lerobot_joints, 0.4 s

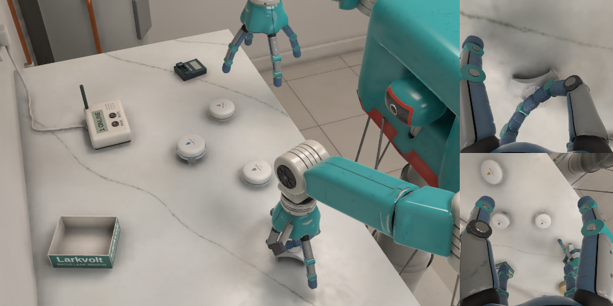R joints 97 43 -49 98 107 -115 -8, 400 -121 252, 0 0 -100, 0 100 0, 126, tips 0 -73 123, 72 0 123, 0 72 123, -72 0 123. L joints 97 49 -94 104 -81 72 71, 442 148 18, 0 0 -100, 100 0 0, 0, tips 0 5 106, 83 0 118, 0 -4 105, -85 0 117. Torso joints 429. Camera 741 640 811, -24 -67 -70, -94 34 0
{"right_j1.pos": 97.0, "right_j2.pos": 43.1, "right_j3.pos": -48.6, "right_j4.pos": 97.9, "right_j5.pos": 107.3, "right_j6.pos": -115.2, "right_j7.pos": -8.4, "right_grip.pos": 100, "right_thumb_x.pos": 0.0, "right_thumb_y.pos": -72.5, "right_thumb_z.pos": 123.2, "right_index_x.pos": 72.4, "right_index_y.pos": 0.0, "right_index_z.pos": 123.3, "right_middle_x.pos": 0.0, "right_middle_y.pos": 72.4, "right_middle_z.pos": 123.3, "right_ring_x.pos": -72.4, "right_ring_y.pos": 0.0, "right_ring_z.pos": 123.3, "left_j1.pos": 96.8, "left_j2.pos": 48.7, "left_j3.pos": -94.0, "left_j4.pos": 103.8, "left_j5.pos": -80.6, "left_j6.pos": 71.7, "left_j7.pos": 71.4, "left_grip.pos": 0, "left_thumb_x.pos": 0.0, "left_thumb_y.pos": 5.3, "left_thumb_z.pos": 105.6, "left_index_x.pos": 83.2, "left_index_y.pos": 0.0, "left_index_z.pos": 117.9, "left_middle_x.pos": 0.0, "left_middle_y.pos": -4.4, "left_middle_z.pos": 105.5, "left_ring_x.pos": -85.2, "left_ring_y.pos": 0.0, "left_ring_z.pos": 116.8, "t1.pos": 428.6}

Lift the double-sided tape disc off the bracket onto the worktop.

{"right_j1.pos": 97.0, "right_j2.pos": 43.1, "right_j3.pos": -48.6, "right_j4.pos": 97.8, "right_j5.pos": 107.3, "right_j6.pos": -115.2, "right_j7.pos": -8.4, "right_grip.pos": 100, "right_thumb_x.pos": 0.0, "right_thumb_y.pos": -72.5, "right_thumb_z.pos": 123.2, "right_index_x.pos": 72.3, "right_index_y.pos": 0.0, "right_index_z.pos": 123.3, "right_middle_x.pos": 0.0, "right_middle_y.pos": 72.3, "right_middle_z.pos": 123.3, "right_ring_x.pos": -72.3, "right_ring_y.pos": 0.0, "right_ring_z.pos": 123.3, "left_j1.pos": 96.9, "left_j2.pos": 48.8, "left_j3.pos": -93.8, "left_j4.pos": 103.9, "left_j5.pos": -80.1, "left_j6.pos": 72.1, "left_j7.pos": 71.4, "left_grip.pos": 0, "left_thumb_x.pos": 0.0, "left_thumb_y.pos": 5.5, "left_thumb_z.pos": 107.9, "left_index_x.pos": 75.5, "left_index_y.pos": 0.0, "left_index_z.pos": 121.5, "left_middle_x.pos": 0.0, "left_middle_y.pos": -2.9, "left_middle_z.pos": 105.9, "left_ring_x.pos": -77.6, "left_ring_y.pos": 0.0, "left_ring_z.pos": 120.8, "t1.pos": 428.4}
